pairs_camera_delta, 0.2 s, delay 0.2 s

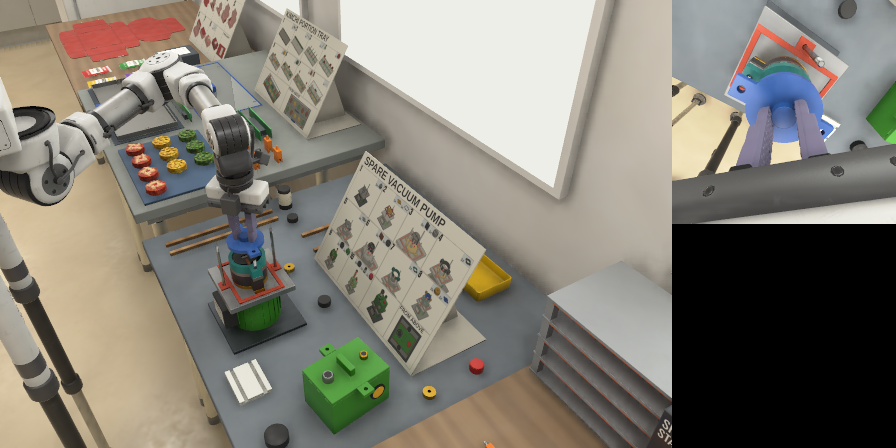R -184 20 1184, 3 80 60, 96 15 -25, 23. Base. Camera 953, -3 -80 -60

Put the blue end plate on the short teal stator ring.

position x=-1 y=+5 z=+3 grip=-23 | base forward=+0 left=+0 turn_left=+0.0
